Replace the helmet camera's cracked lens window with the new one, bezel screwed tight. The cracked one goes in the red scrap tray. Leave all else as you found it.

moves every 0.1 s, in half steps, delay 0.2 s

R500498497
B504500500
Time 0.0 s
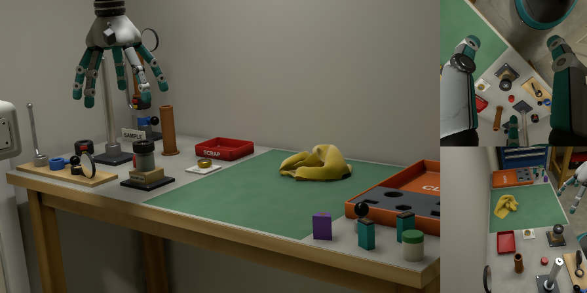C515 R443565604500600500434500575158t500410647i585472647m553573647r447573647l415472647e403440534

B514500500
B526500500
B535500500
B539500500
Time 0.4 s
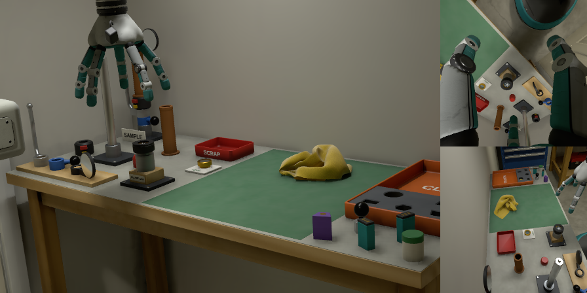C515 R445565605500600500434500575158t500410647i585472647m553573647r447573647l415472647e405440535

B537500500
B529500500
B516500500
hold
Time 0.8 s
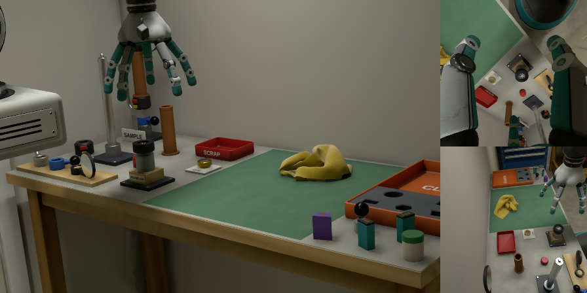C515 R458566617500600500434500575158t500410647i585472647m553573647r447573647l415472647e417440545

hold
hold
hold
hold
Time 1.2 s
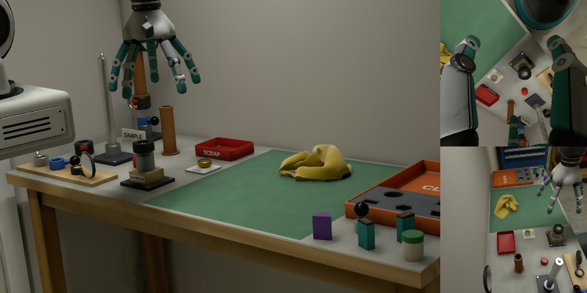C515 R459565617500600500434500575158t500410647i585472647m553573647r447573647l415472647e419440547

hold
hold
hold
R498498499500522500500t500503500i497501500m498497500r502497500l503501500
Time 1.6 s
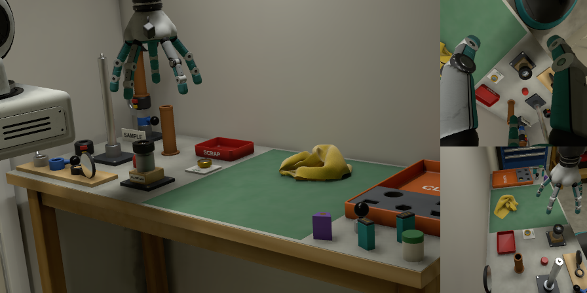C515 R459565618500600500434500575158t500410647i585472647m553573647r447573647l415472647e420440548

R496498502502548501500t500507500i493502500m496494500r504494500l507502500
R493498505503574500500t500510500i491503500m494492500r506492500l509503500
R490498505500594500500t500511500i490503500m494492500r506492500l510503500
R486500507500600500500t500509500i490503500m494492500r506492500l510503500
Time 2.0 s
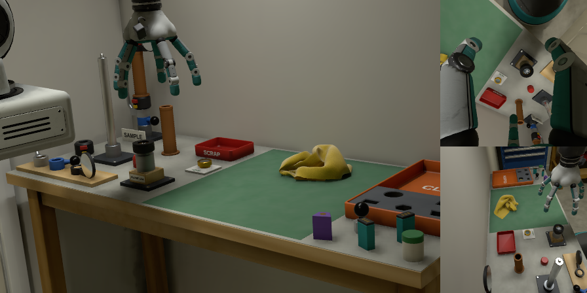C515 R459565619500600500454499589153t500415647i580474647m550568647r450568647l420474647e420440548

R485502511500600500500t500506500i490503500m494492500r506492500l510503500
R484506510500600500500t500505500i490504500m494491500r506491500l510504500
R482510511502600501500t500505500i490504500m494491500r506491500l510504500
R482514511502600501500t500506500i490504500m494491500r506491500l510504500
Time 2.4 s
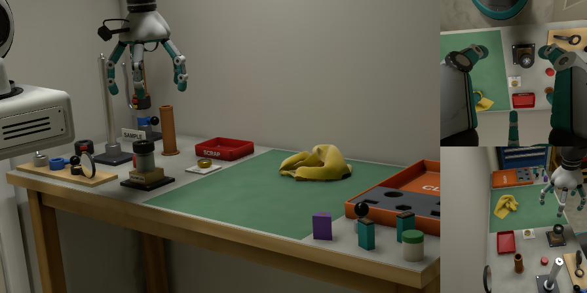C515 R456566621500600500525500597130t500426647i568477647m542558647r458558647l432477647e419440549

R482518511500600500500t500507500i490503500m493491500r507491500l511503500
R482522511500600500500t500508500i489503500m493491500r507491500l511503500
R482524511502600501500t500509500i489503500m493491500r507491500l511503500
R487526510502600501500t500509500i489504500m493491500r507491500l511504500
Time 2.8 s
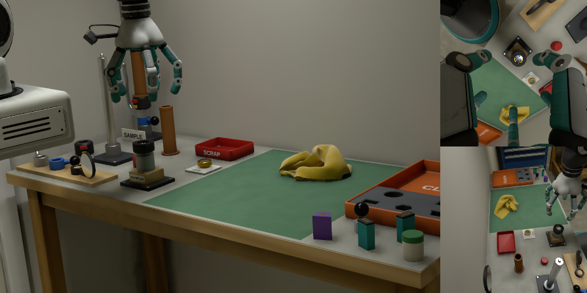C515 R452570624500600500584500555107t500434647i557482647m535548647r465548647l444482647e419441552

R488528508500602500500t500509500i490503500m496495500r504495500l506502500
R489528506500602500500t500509500i495502500m497496500r503496500l505502500
R493530502500604500500t500509500i496501500m498496500r502497500l504501500
R497528500503604500500t500503500m499499500r501499500l501500500
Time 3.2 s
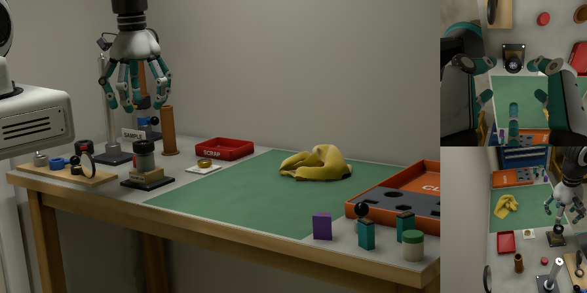C515 R449576627500600500599500484085t500445647i544486647m528539647r472539647l454485647e419444557

R500526497503604500500t500506498i490503497m493491497r507491497l510503497
R500524497500604500500t500502500i499500500m499499500r501498500l501501500
R500522497500606500500t500505500i501500500
R500518497500604500500t500502501i505499501r497503501l496499501
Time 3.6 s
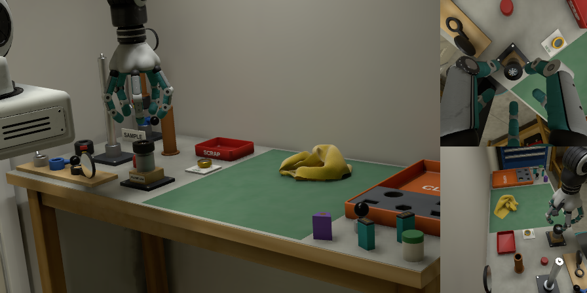C515 R448582628500600500560500420072t500452646i539487646m524534646r476534646l460487646e421446561

R500512497500590500500t500502500i502499500r499502500l499499500
R500506497500570500500t500501500
R500502497501542498500
hold
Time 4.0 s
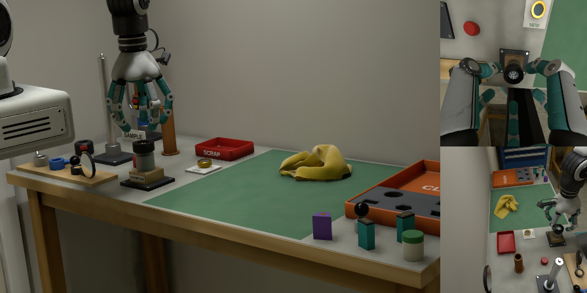C515 R448586628500600500494500400073t500455647i542486647m526536647r474536647l458486647e422448563

R498498496500502500500
hold
R500500497t500501500m499499500r500499500
R500510497t500505500i496502500m497496500r502497500l504502500
R500522497t500505500m497495500r503496500l505502500
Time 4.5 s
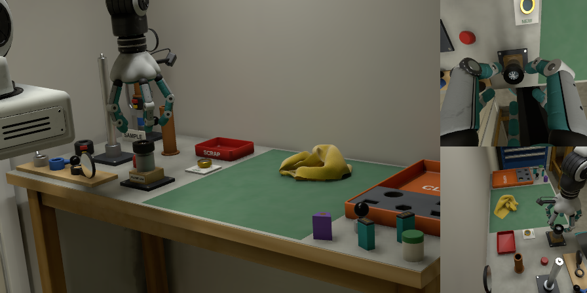C515 R448586627500600500481500402073t500456647i542486646m526536647r474536647l458486647e422448563

R500534497t500505500i496502500m497496500r503496500
R500542497t500502500m498498499r501498500l502501500
R498540496t500506498i493502498m495493497r504494498l507502498
R498530496t500502500i499500500m498498500r501499500l502500500
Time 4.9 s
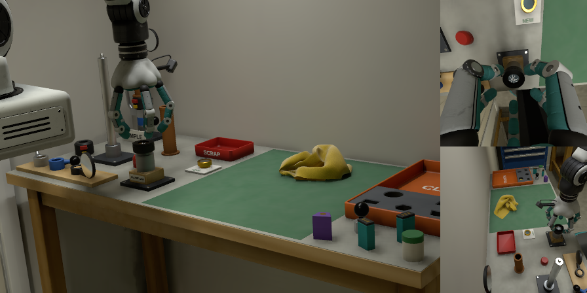C515 R448591627500600500482500402063t500461647i538488646m523532647r476533647l462488647e423450566

R500516497t500505500i496501500m497496500r503497500l504501500
Rt500506501i495502501m497496501r503496501l505502501
Rt500509501i491503501r506492501l509503501
Rt500505500i491503500r505492500l504502500
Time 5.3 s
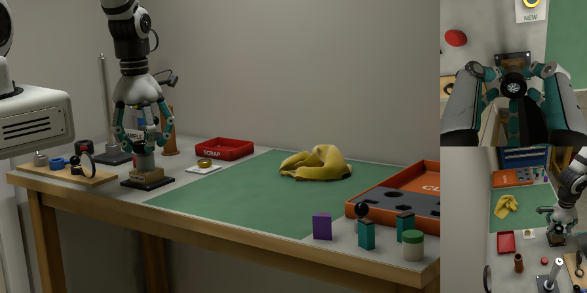C515 R448598627500600500482500402055t500465646i535489646m520528646r478530646l466489646e424454570

Rt500501500i495501500m498496500r503496500l505502500
Rt500504498i497501498m499498499r502498498l503501498
Rt500509497i491503496m495492497r506492496l510503496
Rt500514494i484505492m491487493r510487492l516505492
Rt500515493i482506491m489485491r511485491l518506491
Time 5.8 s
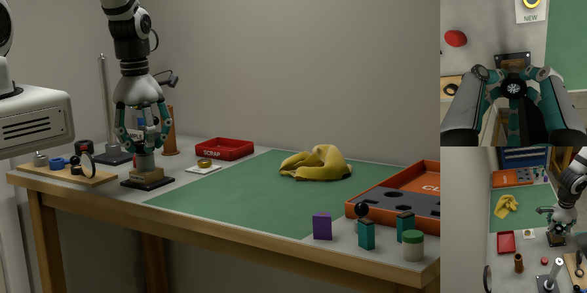C515 R448598627500600500482500402042t500471647i527491646m517524646r483523646l473491646e424454570

R500496494l517505492
Ri483505492
Rt500514494m490486492
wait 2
R500496494500456500500
R500496494500412500500
R500494494500394500500
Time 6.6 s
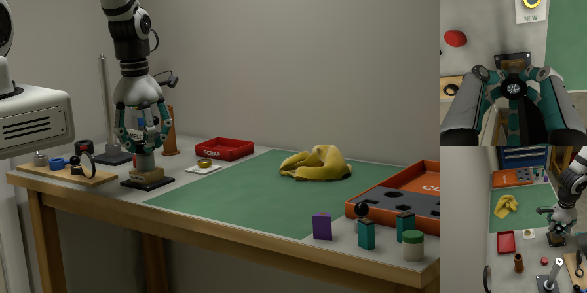C515 R448598627500600500485500401040t500472647i527492646m516523646r483522646l474491646e424454570

R500494494500392500500
R500494494500390500500
R500494494500390500500i483504492r511487493
R498496496500390500500
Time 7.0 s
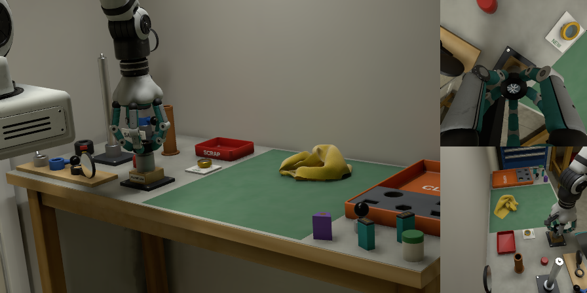C515 R448598627500600500557500418040t500472647i527492646m516523646r483522646l474491646e424453570

R498496496500390500500
R498494496500390500500
R498496496500390500500
R498496496500390500500
